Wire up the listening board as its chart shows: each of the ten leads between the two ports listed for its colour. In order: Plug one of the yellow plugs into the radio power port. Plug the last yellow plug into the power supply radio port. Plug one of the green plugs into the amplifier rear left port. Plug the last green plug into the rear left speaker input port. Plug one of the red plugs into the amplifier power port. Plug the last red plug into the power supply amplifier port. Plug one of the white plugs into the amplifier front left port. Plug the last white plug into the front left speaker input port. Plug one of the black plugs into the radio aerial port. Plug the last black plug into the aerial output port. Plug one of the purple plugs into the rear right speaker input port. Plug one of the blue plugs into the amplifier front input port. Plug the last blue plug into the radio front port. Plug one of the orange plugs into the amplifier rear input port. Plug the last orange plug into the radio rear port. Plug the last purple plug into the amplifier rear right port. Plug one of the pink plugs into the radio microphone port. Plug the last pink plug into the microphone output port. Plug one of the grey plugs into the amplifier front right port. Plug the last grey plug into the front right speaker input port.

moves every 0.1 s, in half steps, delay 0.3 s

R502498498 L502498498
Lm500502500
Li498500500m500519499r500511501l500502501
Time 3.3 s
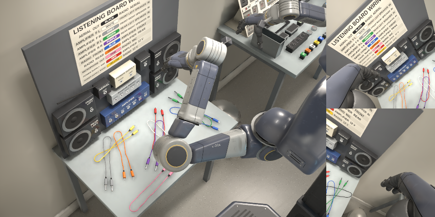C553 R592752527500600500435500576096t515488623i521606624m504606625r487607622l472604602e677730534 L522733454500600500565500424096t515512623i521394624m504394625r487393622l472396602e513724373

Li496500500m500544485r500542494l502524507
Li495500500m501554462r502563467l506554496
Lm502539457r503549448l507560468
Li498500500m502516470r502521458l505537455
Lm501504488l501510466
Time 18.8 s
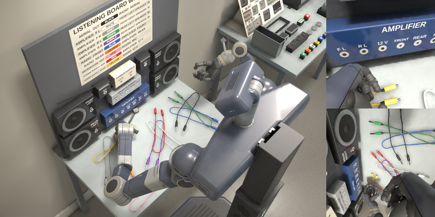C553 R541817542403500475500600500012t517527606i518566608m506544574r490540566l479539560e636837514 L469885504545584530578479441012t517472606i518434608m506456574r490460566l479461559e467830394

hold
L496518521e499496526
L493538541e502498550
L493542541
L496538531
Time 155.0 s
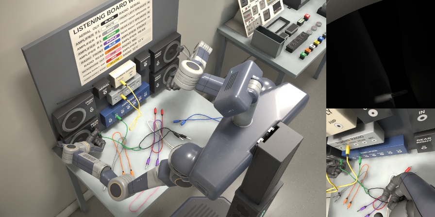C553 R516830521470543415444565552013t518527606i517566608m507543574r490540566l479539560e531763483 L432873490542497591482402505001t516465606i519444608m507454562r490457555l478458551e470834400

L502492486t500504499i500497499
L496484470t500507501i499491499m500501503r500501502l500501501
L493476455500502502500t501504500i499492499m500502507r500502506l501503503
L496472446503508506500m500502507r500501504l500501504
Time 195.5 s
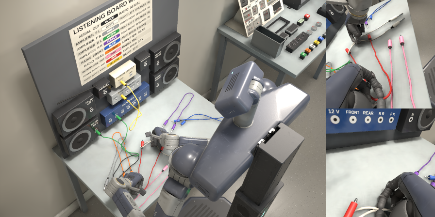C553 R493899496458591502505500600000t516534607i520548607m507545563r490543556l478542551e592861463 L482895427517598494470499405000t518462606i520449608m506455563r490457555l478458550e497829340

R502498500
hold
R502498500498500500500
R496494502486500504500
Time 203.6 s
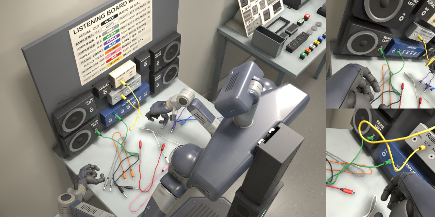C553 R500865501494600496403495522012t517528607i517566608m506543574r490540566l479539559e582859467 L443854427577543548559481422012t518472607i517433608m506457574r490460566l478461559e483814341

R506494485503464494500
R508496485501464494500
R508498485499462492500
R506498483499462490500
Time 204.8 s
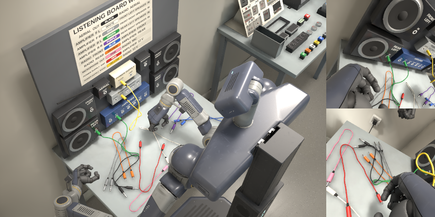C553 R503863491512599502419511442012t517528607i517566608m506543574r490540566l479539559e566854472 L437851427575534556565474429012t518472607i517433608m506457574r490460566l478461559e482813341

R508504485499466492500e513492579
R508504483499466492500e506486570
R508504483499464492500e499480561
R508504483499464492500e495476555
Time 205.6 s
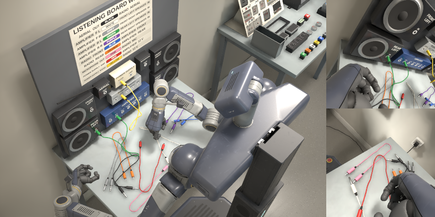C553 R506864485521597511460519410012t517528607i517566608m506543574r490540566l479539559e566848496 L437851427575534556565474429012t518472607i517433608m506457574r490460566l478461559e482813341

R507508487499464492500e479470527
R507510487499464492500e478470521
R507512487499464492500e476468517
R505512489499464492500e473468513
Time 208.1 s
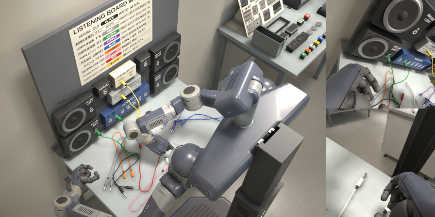C553 R508880478516590540589505455012t517528607i517566608m506543574r490540566l479539559e539817501 L437851427575534556565474429012t518472607i517433608m506457574r490460566l478461559e482813341

R506530499501470494500e481490472
R502536500502478496500e484494470
R502524500500488498500
hold
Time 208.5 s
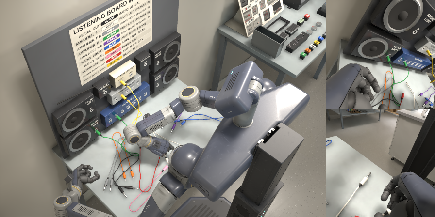C553 R508883478513590542595502468012t517528607i517566608m506543574r490540566l479539559e538816499 L437851427575534556565474429012t518472607i517433608m506457574r490460566l478461559e482813341

hold
R502498502500500500500
hold
hold
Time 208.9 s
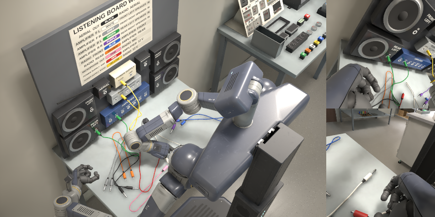C553 R508887478511589543597500475012t517528607i517566608m506543574r490540566l479539559e536816495 L437851427575534556565474429012t518472607i517433608m506457574r490460566l478461559e482813341

R500518518504500503500
R500538534511502509500
R500542534511502509500
R499536524509500507500
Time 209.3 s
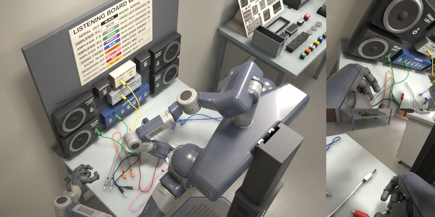C553 R508888480510589545597501475012t517528607i517566608m506543574r490540566l479539559e536816495 L437851427575534556565474429012t518472607i517433608m506457574r490460566l478461559e482813341

R501530512507500505500
R503526506
R502520502
R502514500
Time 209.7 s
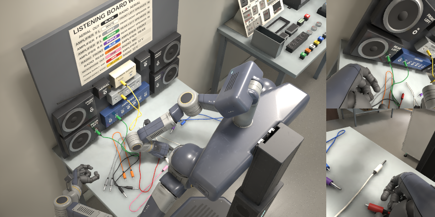C553 R507897486506586551596508475012t517528607i517566608m506543574r490540566l479539559e537819494 L437851427575534556565474429012t518472607i517433608m506457574r490460566l478461559e482813341

hold
Rr500500501
R504504500
hold
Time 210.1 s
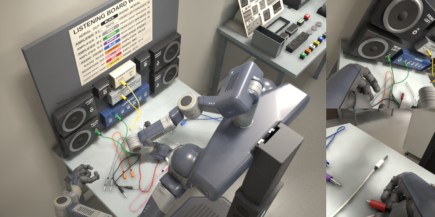C553 R507900486506586551596508475012t517528607i517566608m506543574r490540565l479539559e537821492 L437851427575534556565474429012t518472607i517433608m506457574r490460566l478461559e482813341

Rt500504500i500495500
R504504500t500505500
Ri501494500
Ri501494500
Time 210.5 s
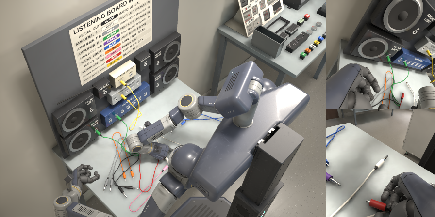C553 R507900486506586550596508475011t517528607i517566608m506543574r490540566l479539560e537821492 L437851427575534556565474429012t518472607i517433608m506457574r490460566l478461559e482813341

Ri501494500
Rt500502500i500494499
Rt500503500i500500499
Rt501505497i501493496m500500499r500501499l500500499
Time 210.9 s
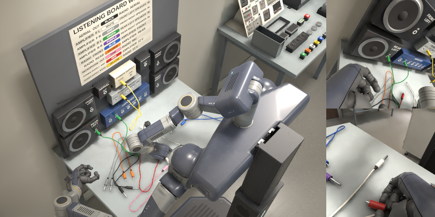C553 R507900486506586550596508475003t517533607i518559609m506543574r490540566l479539559e537821492 L437851427575534556565474429012t518472607i517433608m506457574r490460566l478461559e482813341

Rt502512493i503486492m501500497r500500497l501500497
Rt502517490i504482489
Ri504483489m500500497r500500497l501501497
Ri504482488m500500497r500500497
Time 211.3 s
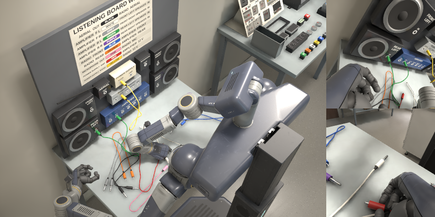C553 R507900486506586550596508475001t518534606i518557608m506543573r490540565l478539559e537821492 L437851427575534556565474429012t518472607i517433608m506457574r490460566l478461559e482813341

Rt502518490m500500497l500500498
Rm500500497r500500497l500500498
hold
Rt502518489m500500497r500501497l500501498
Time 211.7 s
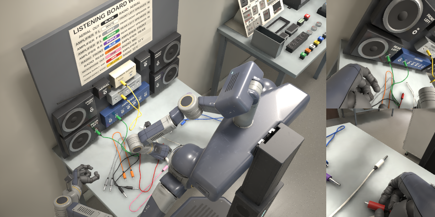C553 R507900486506586550596508475000t518534607i518556609m507543568r490540562l479540555e537821492 L437851427575534556565474429012t518472607i517433608m506457574r490460566l478461559e482813341

hold
Rm500501497r500501497l500501498
hold
R504502500
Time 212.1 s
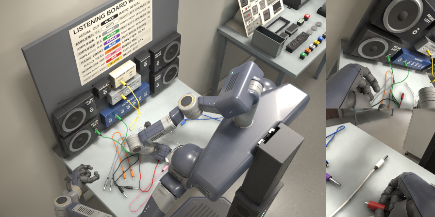C553 R507900486506586551596508475000t518534606i518556609m507543565r490541559l478540553e537821492 L437851427575534556565474429012t518472607i517433608m506457574r490460566l478461559e482813341

R513494490m500501499r500501498l500501499
R524484479e502494518
R534466468t502516491i504483489e505488528
R540450465t501512494i503487493r500501499l500500499e506484534
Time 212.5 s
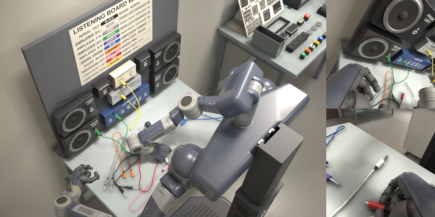C553 R508900486506586551596509475001t518534606i518556609m507544563r490541557l478541552e537821492 L437851427575534556565474429012t518472607i517433608m506457574r490460566l478461559e482813341

R533438472500506502500t500509495i502489494e500468534
R520434483500514504500t501511494i503488493e494452533
R509450493499524506500t501513492i503486491l501500500e495458529 L502500500
R504474498499534508500t502515491i504485490e505478528
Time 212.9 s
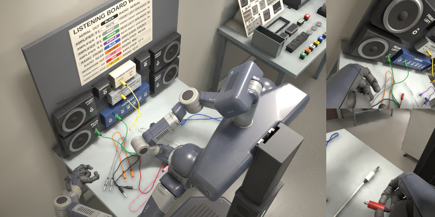C553 R515892479505586551596509475001t518534607i518556609m507545562r490543555l478542550e539819498 L437851427575534556565474429012t518472607i517433608m506457574r490460566l478461559e482813341

R502484500499538508500t501514492i503486491
R502486502499538510500t501509495i502490494
R500486504499538510500
R498486504497536510500
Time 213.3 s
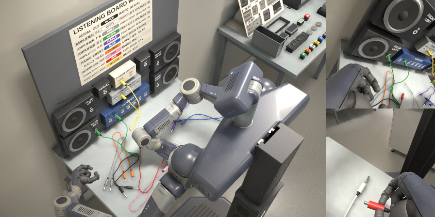C553 R516883477511586549589514456001t518534607i518556609m507545562r490543555l478542550e539811506 L437851427575534556565474429012t518472607i517433608m506457574r490460566l478461559e482813341

R498486504497536510500
R498488504499536510500e522494530
R499488506499536510500
R497488508499538512500
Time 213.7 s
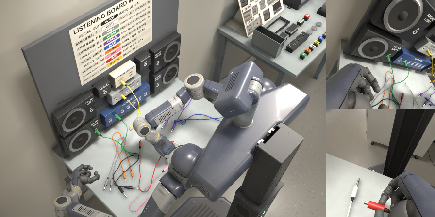C553 R516880478518588543569520430001t518534607i518556609m507545562r490543555l478542550e545811514 L437851427575534556565474429012t518472607i517433608m506457574r490460566l478461559e482813341

R497490508499538512500
R497490508499536510500
R495490509499536510500
R495490511499536510500
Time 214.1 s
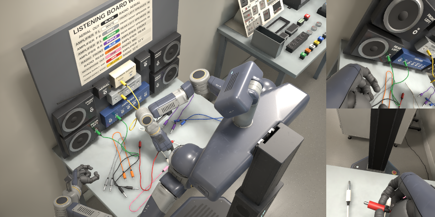C553 R515878479522590538548524416001t518534607i518556609m507545562r490543555l478542550e549811520 L437851427575534556565474429012t518472607i517433608m506457574r490460566l478461559e482813341

R495492511499536510500
R495492511499536512500
R497492510499536512500
R497494510497538510500
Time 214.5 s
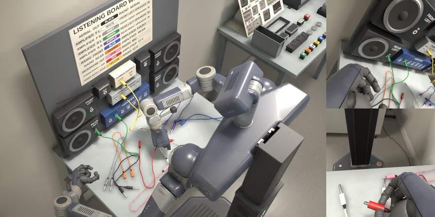C553 R513875481525592530518527405001t518534607i518556609m507545562r490543555l478542550e558812527 L437851427575534556565474429012t518472607i517433608m506457574r490460566l478461559e482813341

R495494511497538510500
R495494513499536510500
R495494511499536510500
R495494511499536512500
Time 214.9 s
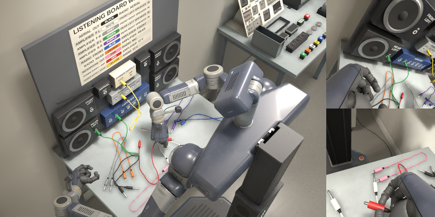C553 R512874483524594522488526404001t518534607i518556609m507545562r490543555l478542550e567815532 L437851427575534556565474429012t518472607i517433608m506457574r490460566l478461559e482813341

R495494511499536512500e536504514
R495496511499536510500
R495496513499536510500
R497496510499536510500
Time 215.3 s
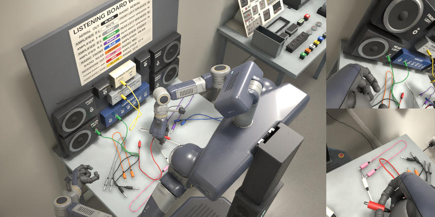C553 R510873485522596516463523410001t518534607i518556609m507545562r490543555l478542550e574817534 L437851427575534556565474429012t518472607i517433608m506457574r490460566l478461559e482813341

R497496510499536510500
R495496511499536512500
R495498513499538512500e532508502
R495498513499538510500
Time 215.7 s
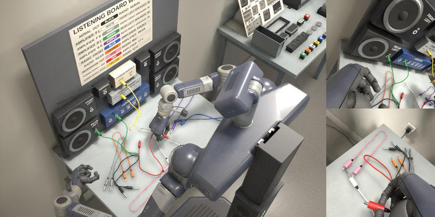C553 R508873487518598509436519426001t518534607i519556609m507545562r490543555l478542550e584819536 L437851427575534556565474429012t518472607i517433608m506457574r490460566l478461559e482813341

R495496511499536510500
R497496510499536510500
R497498510499536512500
R495498511499536512500
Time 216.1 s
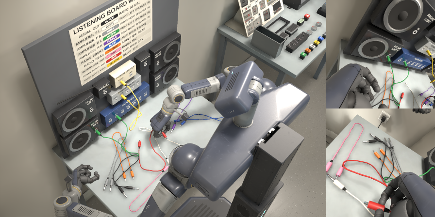C553 R507872489513599504418513444001t518534607i519556609m507545562r490543555l478542550e589821537 L437851427575534556565474429012t518472607i517433608m506457574r490460566l478461559e482813341

R495498511499536510500
R495498511499536510500
R495498511497536508500e514522484
R497498510493536505500e512522484
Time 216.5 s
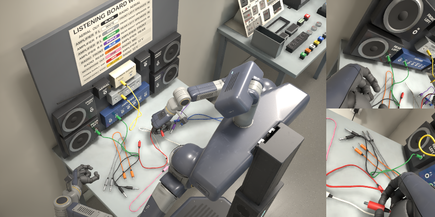C553 R505872492504600501404505472001t518534607i519556609m507545562r490543555l478542550e597827534 L437851427575534556565474429012t518472607i517433608m506457574r490460566l478461559e482813341

R495498511486534504500e510524483
R495498513482532502500
R495500513480532500500
R495500511480532500500
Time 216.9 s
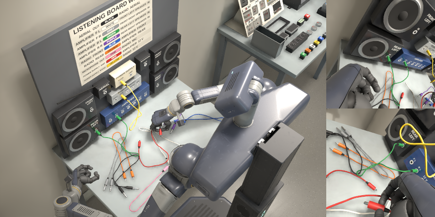C553 R503872494500600496400500495001t518534607i519556609m507545562r490543555l478542550e600831532 L437851427575534556565474429012t518472607i517433608m506457574r490460566l478461559e482813342

R495500511480532500500
R495498511480532500500
R497498510480532500500
R497500510480532500500
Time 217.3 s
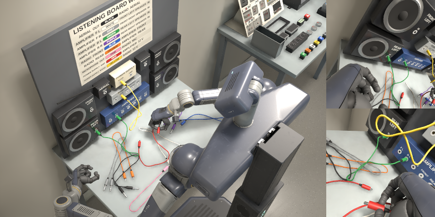C553 R501872496496598479403501523001t518534607i519556609m507545562r490543555l478542550e602838526 L437851427575534556565474429012t518472607i517433608m506457574r490460566l478461559e482813341

R495500511480532500500e502516484
R495498511480532500500
R495500511480532500500
R495500511480532500500
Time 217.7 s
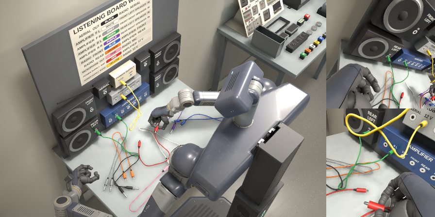C553 R500872497490594467410506543001t518534607i519556609m507545562r490543555l478542550e603842522 L437851427575534556565474429012t518472607i517433608m506457574r490460566l478461559e482813341

R495500509480532500500
R495500509480532500500
R495500509480532500500
R497500508480530500500e496510486
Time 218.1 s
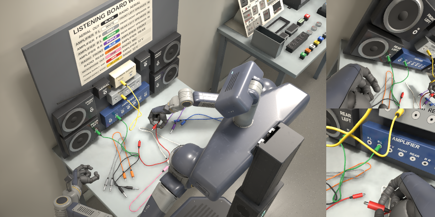C553 R498871499480587455425515564001t518534607i519556609m507545562r490543555l478542550e603847516 L437851427575534556565474429012t518472607i517433608m506457574r490460566l478461559e482813341

R499498506488518499500e497504494
R500498504496506500500
hold
hold
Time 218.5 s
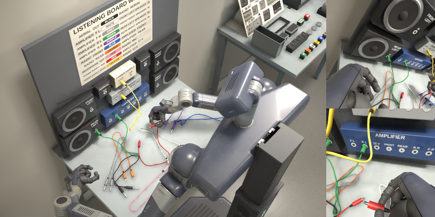C553 R496871501470581449439525575001t518534607i519556609m507545562r490543555l478542550e603849513 L437851427575534556565474429012t518472607i517433608m506457574r490460566l478461559e482813341

R500500504492514501500
R497500508484526500500
R495500509480532500500
R495500509480532500500
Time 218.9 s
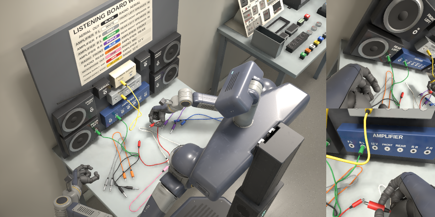C553 R496871501467579448442527577001t518534607i519556609m507545562r490543555l478542550e603850511 L437851427575534556565474429012t518472607i517433608m506457574r490460566l478461559e482813342

R495500509480532500500e493508489
R493500509480532500500e493506491
R493500509478532501500e491506489
R495500509480532500500e490506487
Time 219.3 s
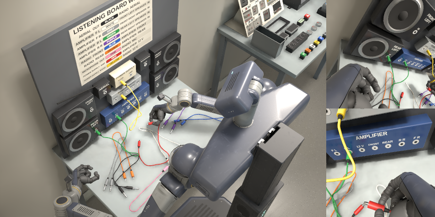C553 R494871503456572446459538583001t518534607i519556609m507545562r490543555l478542550e602852508 L437851427575534556565474429012t518472607i517433608m506457574r490460566l478461559e482813342

R495498509480532500500e489506489
R493498507480532500500e489504491
R493500507480532500500e487504493
R493500509480532500500e489504493
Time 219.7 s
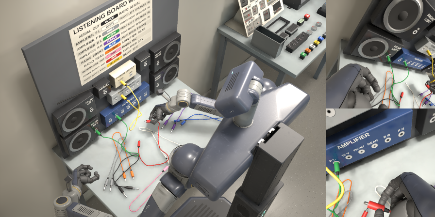C553 R491871505442563448483553583001t518534607i519556609m507545562r490543555l478542550e599854505 L437851427575534556565474429012t518472607i517433608m506457574r490460566l478461559e482813341

R493500509480532500500e487502493
R493500507480532500500e487500495
R493500507480532500500e488500497
R493498507478532501500e486500498
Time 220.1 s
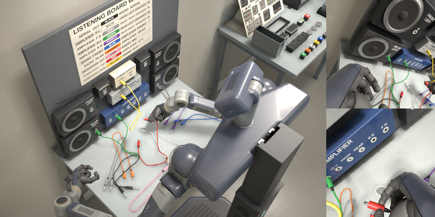C553 R488871507430555455502565576001t518534607i519556609m507545562r490543555l478542550e597854503 L437851427575534556565474429012t518472607i517433608m506457574r490460566l478461559e482813341

R493498507478532501500e486500498
R493500507480532500500e484500500
R493500507480532500500e484498500
R491500507480532500500e482498502
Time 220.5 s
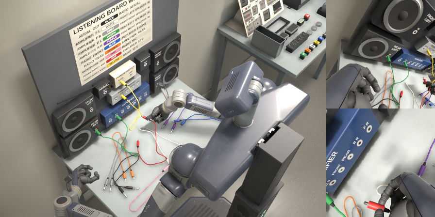C553 R486871509420548465519577561001t518534607i519556609m507545562r490543555l478542550e594854502 L437851427575534556565474429012t518472607i517433608m506457574r490460566l478461559e482813342

R487500510480532500500e480496504
R479500513482528500500
R450506518490516501500
R422514521
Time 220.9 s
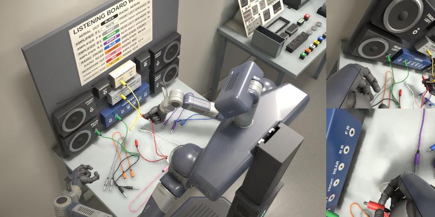C553 R483871511413544479532585543001t518534607i519556609m507545562r490543555l478542550e590854502 L437851427575534556565474429012t518472607i517433608m506457574r490460566l478461559e482813341

R423516509t501510495
R439514495500500500500t501512494i502488493
R467508492t502514493i503487492
Rt502515491i502485490
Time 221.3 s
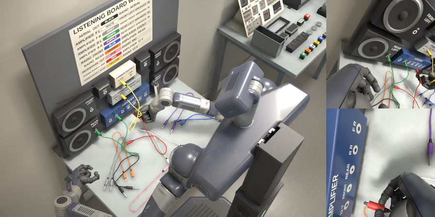C553 R470873515411543483535586536001t518534607i519556609m507545562r490543555l478542550e581850506 L437851427575534556565474429012t518472607i517433608m506457574r490460566l478461559e482813341

Rt502515492
Rt501510495i502490494
Rt501509496i502491495
hold
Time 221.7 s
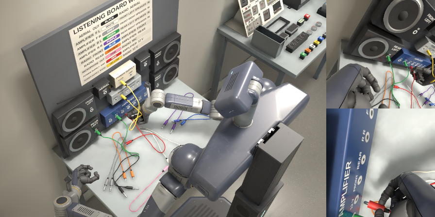C553 R464875514411543483535586536001t518534607i518556609m507545562r490543555l478542550e574847507 L437851427575534556565474429012t518472607i517433608m506457574r490460566l478461559e482813341

R498500502502496496500
R493502509504488485500e471470524
R491500511506486483500
R493498511t501510495i501490494
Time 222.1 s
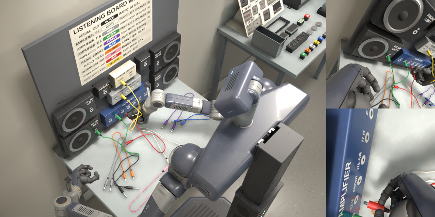C553 R464875514412544483535586536001t518534607i519556609m507545562r490543555l478542550e574847507 L437851427575534556565474429012t518472607i517433608m506457574r490460566l478461559e482813341

R493498509t501509495
R491498511i502491495
R491496511
R491494511500500500500t502509495
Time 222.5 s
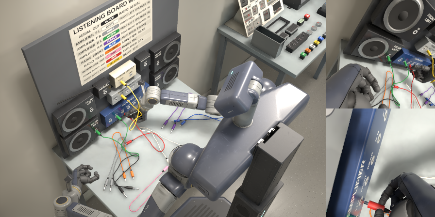C553 R461876516417551479540582541001t518534607i518555609m507545562r490543555l478542550e569841511 L437851427575534556565474429012t518472607i517433608m506457574r490460566l478461559e482813341

R490494513t502511494i502489493
R488494514t503513493i503487492
R486492516t503514493i503486491
R486492518t504516492i504484490
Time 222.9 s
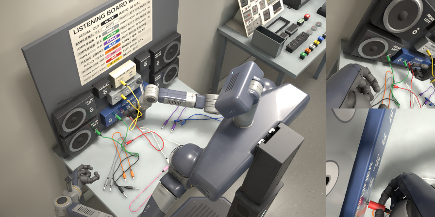C553 R460875517417552478540582541001t517534606i519556609m507545562r490543555l478542550e567840511 L438851427575534556565474429012t518472607i517433608m506457574r490460566l478461559e482813341

R488492516t504517490i504482488
R490494513t504518490
hold
Rt505518490
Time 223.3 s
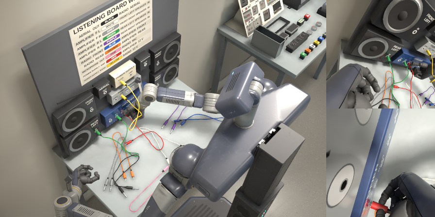C553 R458875519417552478541582541001t516535606i518556609m507545562r490543555l478542550e565839512 L438851426575534556565474429012t518472607i517433608m506457574r490460566l478461559e482813342

hold
R497494506
R498496504
R502496502
R506498499
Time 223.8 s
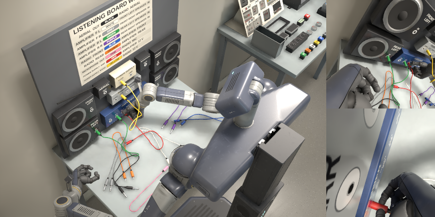C553 R458875519417552478541582541001t516535606i518556609m507545562r490543555l478542550e565838512 L438851427575534556565474429012t518472607i517433608m506457574r490460566l478461559e482813342

R506498497
hold
Rt503514492i503485490
Rt503509495i502489493m500500499
